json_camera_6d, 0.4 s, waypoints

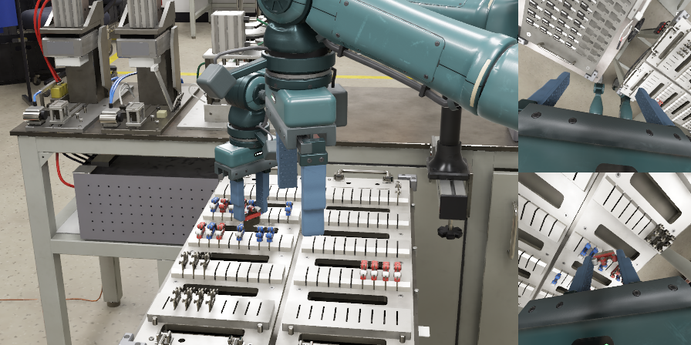R -15 62 1337, 2 93 37, -77 25 -59, 39. L 41 26 794, 3 93 37, -16 -36 92, 110. Base. Camera 1432, -2 -93 -37
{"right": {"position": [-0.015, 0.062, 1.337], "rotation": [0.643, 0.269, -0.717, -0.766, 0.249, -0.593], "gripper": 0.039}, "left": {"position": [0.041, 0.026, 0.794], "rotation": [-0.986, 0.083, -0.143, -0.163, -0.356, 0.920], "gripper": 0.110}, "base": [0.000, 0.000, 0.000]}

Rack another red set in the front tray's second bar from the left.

{"right": {"position": [0.029, 0.076, 1.293], "rotation": [-0.169, 0.368, -0.915, -0.985, -0.039, 0.166], "gripper": 0.029}, "left": {"position": [0.040, 0.025, 0.794], "rotation": [-0.986, 0.082, -0.143, -0.163, -0.357, 0.920], "gripper": 0.110}, "base": [0.000, 0.000, 0.000]}
